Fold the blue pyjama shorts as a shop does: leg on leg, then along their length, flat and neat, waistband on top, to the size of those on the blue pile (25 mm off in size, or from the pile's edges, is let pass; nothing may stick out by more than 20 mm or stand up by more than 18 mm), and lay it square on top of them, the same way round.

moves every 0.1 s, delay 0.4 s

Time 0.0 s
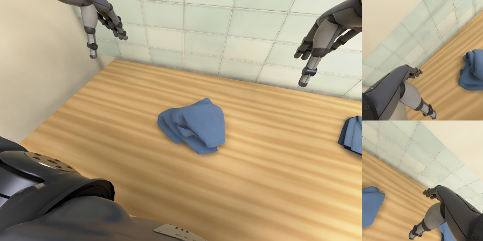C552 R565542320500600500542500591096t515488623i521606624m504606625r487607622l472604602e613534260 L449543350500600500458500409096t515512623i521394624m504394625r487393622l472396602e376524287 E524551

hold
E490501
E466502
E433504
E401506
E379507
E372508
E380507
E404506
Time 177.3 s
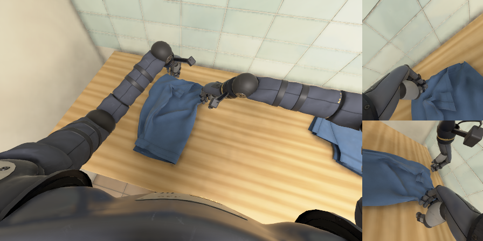C561 R526628343500600500442500581020t515530624i521565625m504565625r487565621l473567610e610565283 L492626382500600501470501404000t513450622i521447626m504447625r488447621l472445610e432601303 E509560

R480505494500513500500 L504510489499515500500
R479507493500513500500 L503510489500513500500
R478509492500513499500 L504510489500512499500
R481511492500513499500 L505511490500512499500
R485513494501512500500 L504512492500511500500
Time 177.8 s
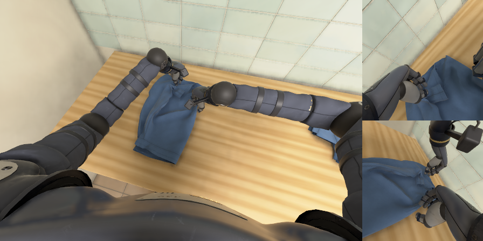C561 R514630340500600500466500594020t515529624i521564625m504564625r487565621l473567610e600572289 L494631376499600500445500417004t515463624i521443625m504444625r488443622l472441610e427603301 E509560

R492517497500508500500 L502514496500507500500
R498518499500504500500 L500514499500504500500
R500516499 L500513500
R500513499 L500510500
R500507500 L500505499
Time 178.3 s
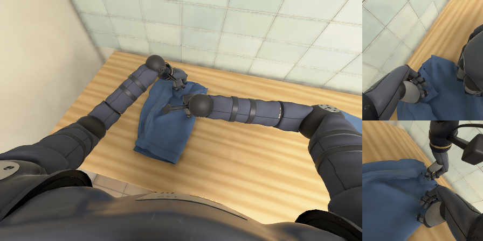C561 R504637336500600500489500599020t515529625i521564625m504564625r487565621l473567610e587581293 L496637371500600501428500431004t515463624i521443625m504444625r488443622l472441610e424604299 E509560

R500502500
L500500500
hold
hold
R500501500
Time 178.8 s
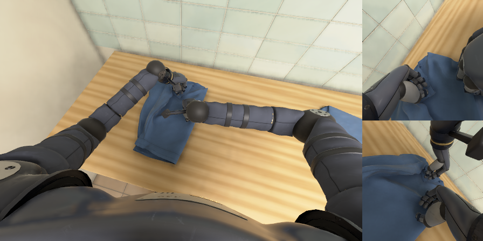C561 R504643336500600500491500600020t515529625i521564625m504564625r487565621l473567610e585585292 L496642371500600501426500433004t515463624i521443625m504444625r488443622l472441610e424605298 E509560

R500502500
hold
R500501500
R500501500 Lt500501500
R500502500
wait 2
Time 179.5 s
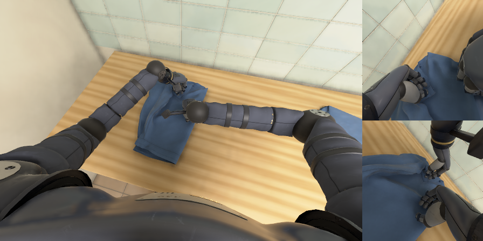C561 R504644336500600500491500600020t515529625i521564625m504564625r487565621l473567610e585585291 L496642371500600501426500433004t515462624i521443625m504444625r488443622l472441610e424605298 E509560

hold
R500501500
L500501500
R500502499
L500502500
R500501500 L500502500
R500501500m500501500 L500502500
